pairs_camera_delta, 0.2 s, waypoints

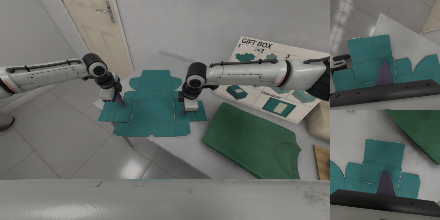R 101 9 576, 1 46 89, 1 89 -46, 0. L -239 -37 610, 1 45 89, -1 -89 45, 0. Base. Head 0 54. Camera 489, 0 -58 -81

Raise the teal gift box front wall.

R: position x=-25 y=+21 z=-9 rotation rx=-0.7 ry=-0.3 rz=+0.6 | L: position x=-25 y=+20 z=-6 rotation rx=-0.8 ry=+0.1 rz=+0.3 | base forward=-1 left=+0 turn_left=+0.0 | head pan=-0.1 tilt=+0.0
